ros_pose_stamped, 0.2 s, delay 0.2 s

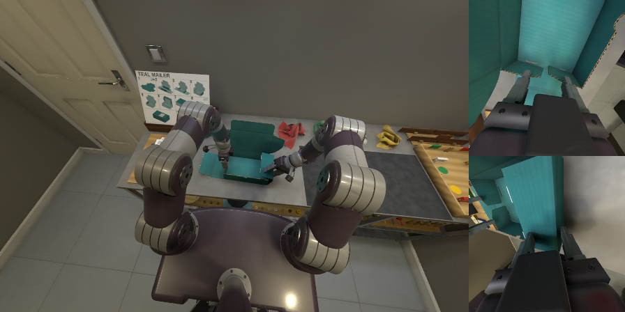R 410 -143 85, 0 55 -83, 1 -83 -55, 54. L 457 98 83, 2 -5 -100, -100 -1 -2, 65. Base. Head 6 58. Camera 7 5 858, 53 6 -85, 10 -99 0
right_pose: {position: {x: 0.4099, y: -0.1435, z: 0.0851}, orientation: {x: -0.958, y: -0.006, z: -0.001, w: 0.288}}
right_gripper: {position: 0.0543}
left_pose: {position: {x: 0.4567, y: 0.0979, z: 0.0833}, orientation: {x: 0.711, y: -0.702, z: 0.024, w: 0.013}}
left_gripper: {position: 0.0649}
base: {forward: 0.0000, left: 0.0000, turn_left: 0.000}
head: {pan: 0.104, tilt: 1.011}

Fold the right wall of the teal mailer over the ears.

right_pose: {position: {x: 0.4106, y: -0.1310, z: 0.0770}, orientation: {x: -0.983, y: 0.004, z: 0.079, w: 0.163}}
right_gripper: {position: 0.0441}
left_pose: {position: {x: 0.4571, y: 0.0990, z: 0.0732}, orientation: {x: 0.713, y: -0.701, z: 0.020, w: 0.017}}
left_gripper: {position: 0.0666}
base: {forward: 0.0000, left: 0.0001, turn_left: 0.000}
